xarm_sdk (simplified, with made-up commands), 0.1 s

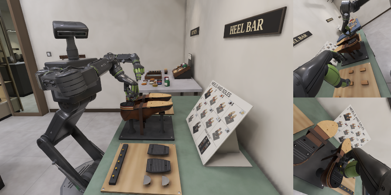R 426 -69 1008, 5 -21 -98, 97 23 0, 2, tips 15 38 124, 23 55 125, 7 55 125, -10 40 64, -21 39 58. L 314 318 1032, 19 -29 -94, -51 79 -34, 67, tips 15 -6 124, 24 -88 126, 7 -87 126, -10 -41 66, -22 -39 59. Base. Camera 771 -802 1285, -31 89 -32, 95 32 -4
right.set_servo_cartesian([426.4, -69.2, 1008.5, 179.8, 12.2, 103.1])
right.set_gripper_position(17)
right.move_thumb(15.0, 38.0, 124.4)
right.move_index(23.3, 55.1, 125.2)
right.move_middle(6.6, 54.7, 125.1)
right.move_ring(-10.2, 40.0, 63.8)
right.move_little(-21.5, 39.4, 57.9)
left.set_servo_cartesian([314.3, 317.6, 1031.8, -160.1, 0.0, -146.9])
left.set_gripper_position(589)
left.move_thumb(15.1, -6.0, 124.3)
left.move_index(23.7, -87.6, 125.7)
left.move_middle(6.9, -87.4, 125.7)
left.move_ring(-9.7, -40.7, 65.8)
left.move_little(-21.7, -39.4, 59.1)
base.move(0.0, 0.0, 0.0)

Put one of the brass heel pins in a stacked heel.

right.set_servo_cartesian([426.5, -69.3, 1008.2, 179.8, 12.3, 103.1])
right.set_gripper_position(60)
right.move_thumb(15.0, 35.0, 124.3)
right.move_index(23.3, 58.6, 125.2)
right.move_middle(6.6, 58.2, 125.1)
right.move_ring(-10.3, 40.5, 64.0)
right.move_little(-21.1, 39.4, 58.3)
left.set_servo_cartesian([314.3, 317.7, 1031.8, -160.1, 0.1, -146.9])
left.set_gripper_position(588)
left.move_thumb(15.2, -6.5, 124.3)
left.move_index(23.7, -87.8, 125.7)
left.move_middle(6.8, -87.6, 125.7)
left.move_ring(-9.7, -40.8, 65.6)
left.move_little(-21.4, -39.5, 58.5)
base.move(-0.1, 0.1, 0.0)
